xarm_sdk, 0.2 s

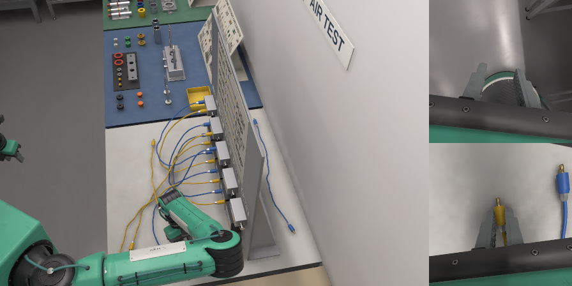R 446 -373 16, -22 -42 -88, -88 47 0, 13. L 394 347 163, 25 9 -96, 34 -94 1, 40. Base. Camera -95 -759 1355, 58 31 -76, 47 -88 0
right.set_servo_cartesian([445.8, -372.6, 15.5, -179.8, -28.0, -118.0])
right.set_gripper_position(104)
left.set_servo_cartesian([394.5, 346.8, 162.5, 179.7, -15.4, 20.0])
left.set_gripper_position(307)
base.move(0.0, 0.0, 0.0)

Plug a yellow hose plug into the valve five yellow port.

right.set_servo_cartesian([447.0, -370.9, 27.4, -179.8, -28.1, -115.8])
right.set_gripper_position(0)
left.set_servo_cartesian([394.6, 346.8, 162.6, 179.7, -15.3, 20.0])
